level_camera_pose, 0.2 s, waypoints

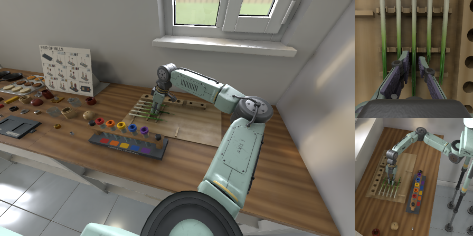R -124 466 536, -34 94 8, 24 0 97, 20. Base. Camera 500, 0 71 71, 100 0 0
R469617384466594508524500597020 B500500500

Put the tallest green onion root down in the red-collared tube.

R469617384466594508524500597009
